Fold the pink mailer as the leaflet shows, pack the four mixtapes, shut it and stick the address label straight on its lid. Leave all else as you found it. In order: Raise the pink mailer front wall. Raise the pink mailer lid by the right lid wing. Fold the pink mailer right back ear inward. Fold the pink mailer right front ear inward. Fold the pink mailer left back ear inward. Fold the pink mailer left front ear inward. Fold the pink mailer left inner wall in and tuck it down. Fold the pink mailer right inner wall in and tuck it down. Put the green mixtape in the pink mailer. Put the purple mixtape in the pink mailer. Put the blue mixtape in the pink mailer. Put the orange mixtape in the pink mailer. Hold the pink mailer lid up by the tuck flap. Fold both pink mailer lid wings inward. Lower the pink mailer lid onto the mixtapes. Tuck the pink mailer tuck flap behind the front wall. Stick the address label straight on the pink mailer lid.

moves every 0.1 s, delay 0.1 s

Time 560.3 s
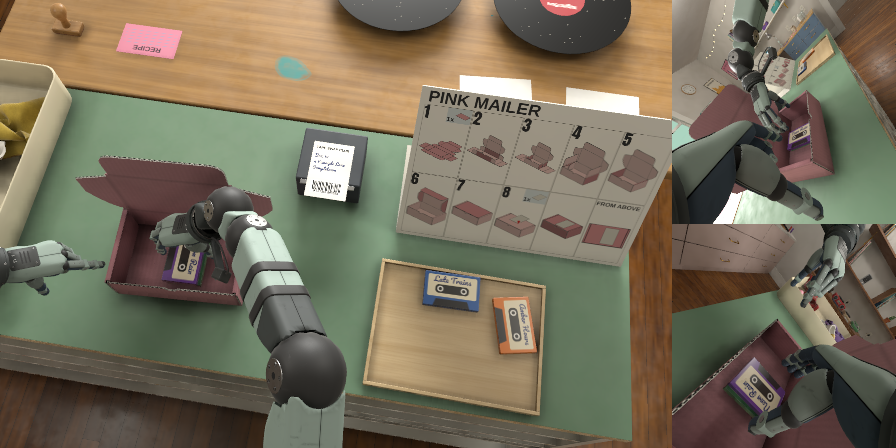C567 R448747339500600500402500521075t513496604i518583605m503583605r490583602e499677276 L399739327517598507410518461061t513511603i513411604m505463562r492467556e337672255

R549493483499514500500e540481479
R552497483500514500500
R552499485500515500500
R550499487500516500500
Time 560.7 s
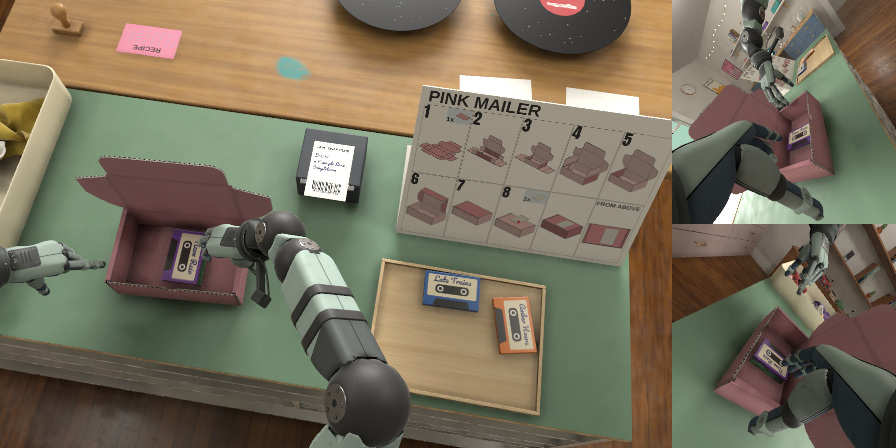C567 R467746334500600500408500540075t513496604i518583605m503583605r490583602e516669265 L399739326516598507410518461061t513511603i513411604m505463562r492467556e337672255

R547500490500516500500
R545500491500516500500
R546499492500516499500
R548499493500516499500
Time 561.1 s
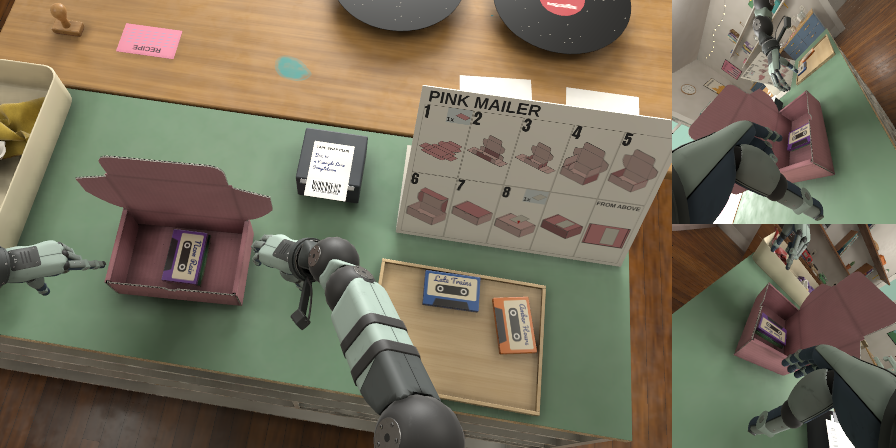C567 R486746330500600500420500560075t513496604i518583605m503583605r490583602e527666256 L399739326516598507410518461061t513511603i513411604m505463562r492467556e337672255

R549501495500516500500
R548504496500516500500e521507485
R549505497500517500500
R548504497500516500500
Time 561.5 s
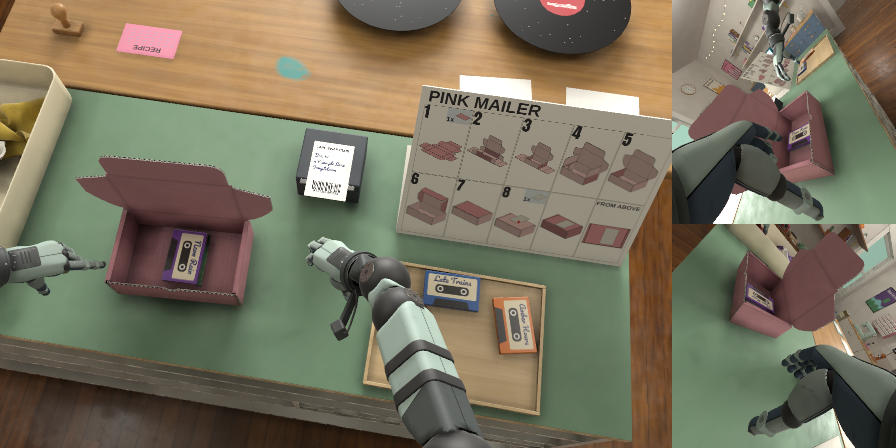C567 R507748328500600500437500578075t513496604i518583605m503583605r490583602e537668248 L399739326516598507410518461061t513511603i513411604m505463562r492467556e337672255

R548504498500516499500
R548504499499516499500
R546505499500517500500
R544506498500517500500
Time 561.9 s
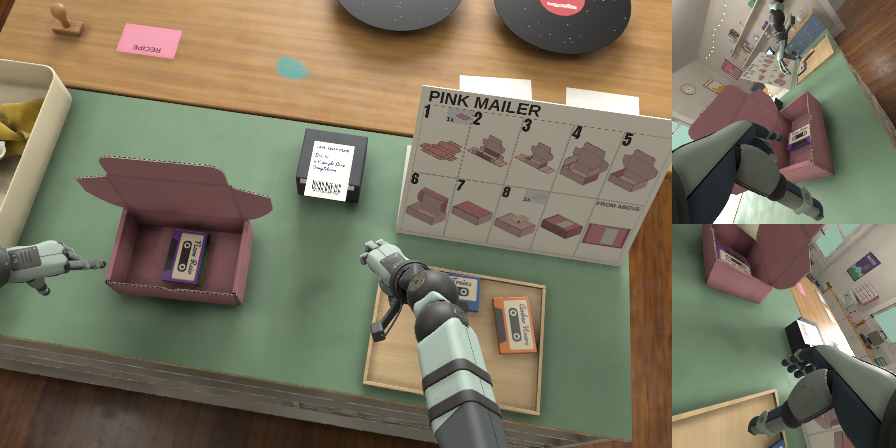C567 R528750328500600500458500591075t513496604i518583605m503583605r490583602e542670243 L399739326516598507410518461061t513511603i513411604m505463562r492467556e337672255

R541506498500516500500
R538506498500516499500
R534506499500516499500
R530506501500516500500
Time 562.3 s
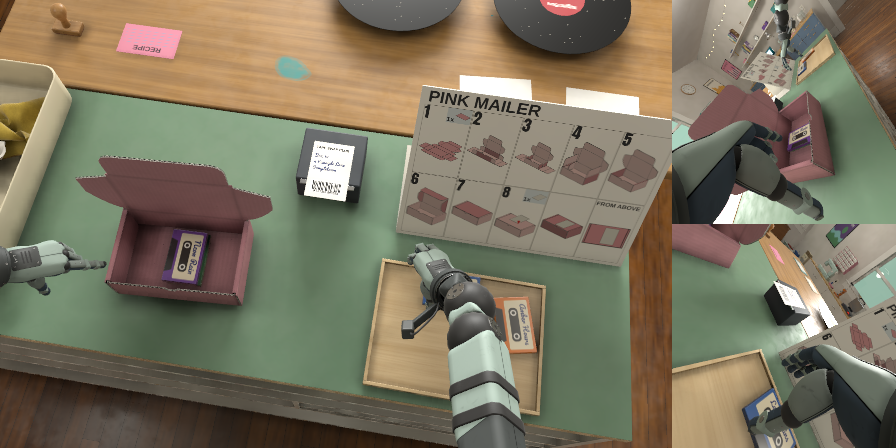C567 R545753328500600499481501598075t513496604i518583605m503583605r490583602e545673240 L399739326516598507410518461061t513511603i513411604m505463562r492467556e337672255

R526508501500517500500
R522509500500517499500e504508502
R516509499500516499500e503507502
R511509498501515500500e501504504
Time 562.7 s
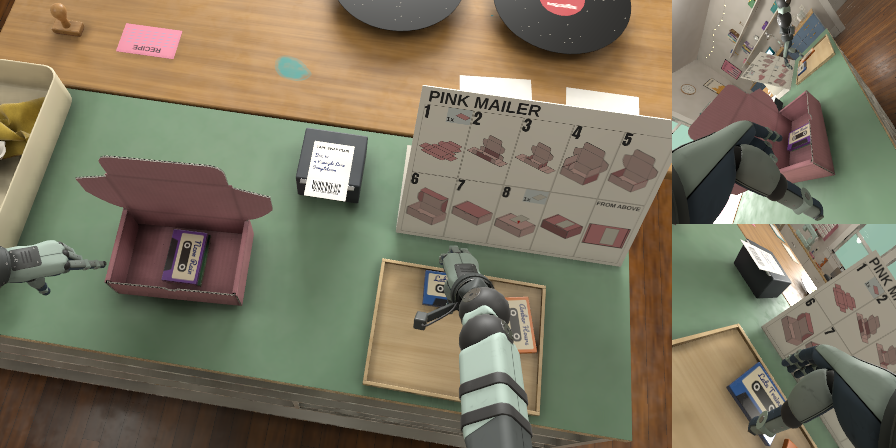C567 R554757328500600499505501600075t513496604i518583605m503583605r490583602e547676241 L399739326516598507410518461061t513511603i513411604m505463562r492467556e337672255

R504512497501511500500e500504506
R500514497500506500500e500506506
R499514498
R500511499
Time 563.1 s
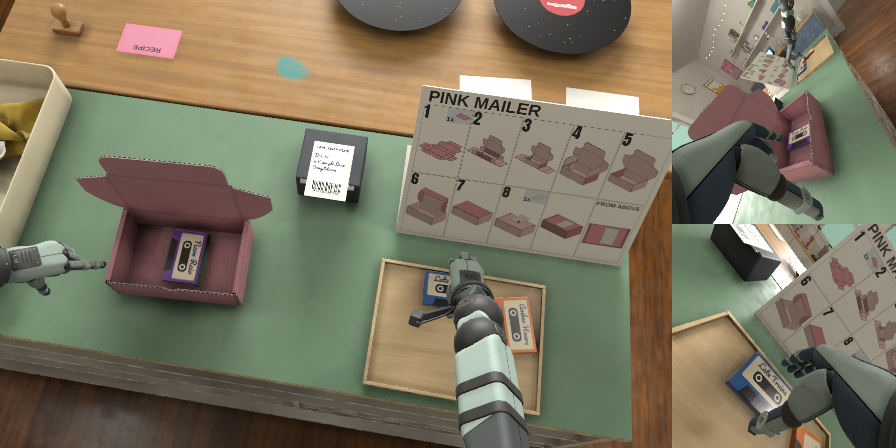C567 R556763328499600499516501599075t513496604i518583605m503583605r490583602e547678243 L399739326516598507410518461061t513511603i513411604m505463562r492467556e337672255

R500506500
hold
R499499499
hold
hold
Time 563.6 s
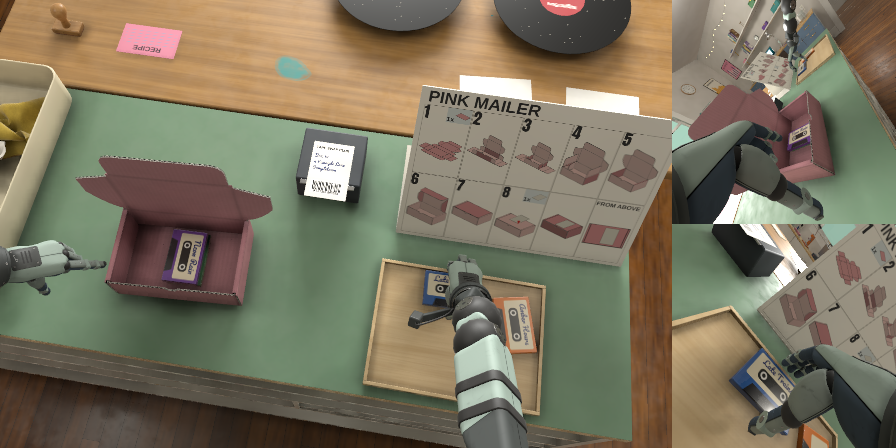C567 R556765328499600500516501599075t513496604i518583605m503583605r490583602e548679243 L399739326516598507410518461061t513511603i513411604m505463562r492467556e337672255

R500499499
R499499500
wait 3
R499501499
R499504498
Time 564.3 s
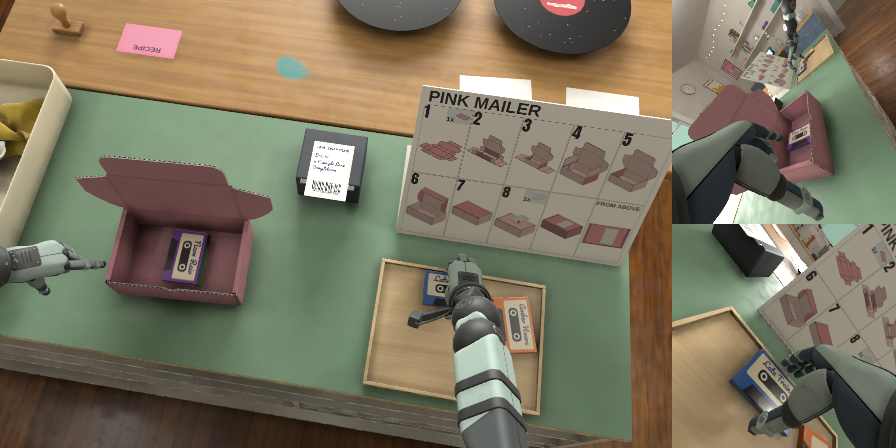C567 R556765328499600500516501599075t513496604i518583605m503583605r490583602e547679244 L399739326516598507410518461061t513511603i513411604m505463562r492467556e337672255

R500505497
R500504496
R498502493
R497501491
